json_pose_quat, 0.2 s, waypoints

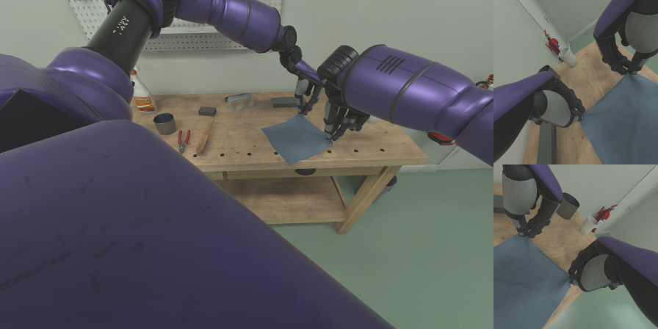R 842 249 82, -4 1 -100, 97 -24 -4, 0, tips 28 78 216, 41 100 217, 10 94 219, -17 75 98, -39 73 89. L 943 448 81, -3 2 -100, -83 55 4, 0, tips 27 -72 218, 42 -90 220, 10 -89 219, -18 -75 98, -39 -74 89. Camera 117 56 590, 50 48 -72, 68 -73 -1
{"right": {"position": [0.842, 0.249, 0.082], "rotation": [0.015, -0.788, -0.615, 0.011], "gripper": 0.000, "thumb": [0.028, 0.078, 0.216], "index": [0.041, 0.100, 0.217], "middle": [0.010, 0.094, 0.219], "ring": [-0.017, 0.075, 0.098], "little": [-0.039, 0.073, 0.089]}, "left": {"position": [0.943, 0.448, 0.081], "rotation": [0.012, 0.472, -0.882, -0.015], "gripper": 0.000, "thumb": [0.027, -0.072, 0.218], "index": [0.042, -0.090, 0.220], "middle": [0.010, -0.089, 0.219], "ring": [-0.018, -0.075, 0.098], "little": [-0.039, -0.074, 0.089]}}

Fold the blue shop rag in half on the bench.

{"right": {"position": [0.842, 0.250, 0.082], "thumb": [0.029, 0.098, 0.208], "index": [0.039, 0.095, 0.216], "middle": [0.010, 0.082, 0.214], "ring": [-0.018, 0.075, 0.098], "little": [-0.037, 0.072, 0.089]}, "left": {"position": [0.943, 0.448, 0.082], "thumb": [0.029, -0.100, 0.208], "index": [0.039, -0.077, 0.215], "middle": [0.009, -0.076, 0.213], "ring": [-0.018, -0.075, 0.097], "little": [-0.038, -0.074, 0.089]}}
